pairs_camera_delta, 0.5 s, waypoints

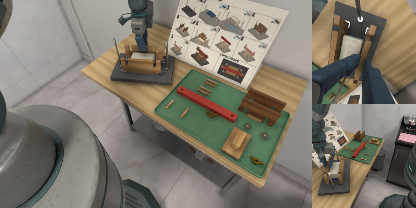R -53 -251 830, 5 59 81, 16 -80 57, 11. Camera 1412, -5 -60 -80

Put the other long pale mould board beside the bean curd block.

position x=+1 y=+3 z=+2 grip=-11
